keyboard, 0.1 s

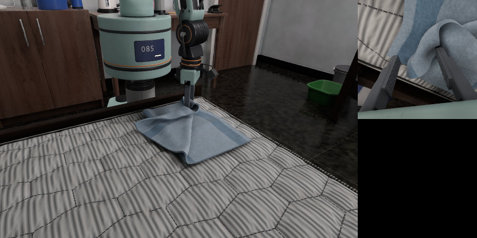R 43 330 690, 0 100 0, -27 1 -96, 55. Camera 914, 1 50 87, 100 -2 0

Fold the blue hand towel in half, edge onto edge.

> a5 r11 s4 e2 z2
